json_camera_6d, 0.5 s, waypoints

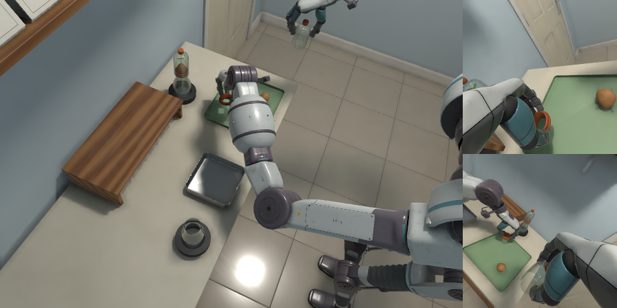R 269 -463 1302, -9 53 84, -98 -20 2, 52, tips 22 21 153, 30 93 154, 6 93 154. L -13 -230 1387, -9 54 84, 40 79 -46, 43, tips 21 -26 153, 31 -88 155, 5 -90 154. Base. Camera 1130, 9 -53 -84
{"right": {"position": [0.269, -0.463, 1.302], "rotation": [-0.180, 0.823, -0.539, -0.979, -0.201, 0.021], "gripper": 0.052, "thumb": [0.022, 0.021, 0.153], "index": [0.030, 0.093, 0.154], "middle": [0.006, 0.093, 0.154]}, "left": {"position": [-0.013, -0.230, 1.387], "rotation": [0.910, -0.296, 0.289, 0.404, 0.791, -0.460], "gripper": 0.043, "thumb": [0.021, -0.026, 0.153], "index": [0.031, -0.088, 0.155], "middle": [0.005, -0.090, 0.154]}, "base": [0.000, 0.000, 0.000]}

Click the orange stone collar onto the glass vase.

{"right": {"position": [0.269, -0.463, 1.301], "rotation": [-0.182, 0.822, -0.540, -0.978, -0.206, 0.017], "gripper": 0.037, "thumb": [0.024, 0.051, 0.146], "index": [0.029, 0.074, 0.151], "middle": [0.007, 0.082, 0.151]}, "left": {"position": [-0.021, -0.205, 1.299], "rotation": [0.910, -0.297, 0.288, 0.404, 0.789, -0.462], "gripper": 0.028, "thumb": [0.024, -0.047, 0.149], "index": [0.030, -0.073, 0.151], "middle": [0.007, -0.082, 0.152]}, "base": [0.000, 0.000, 0.000]}
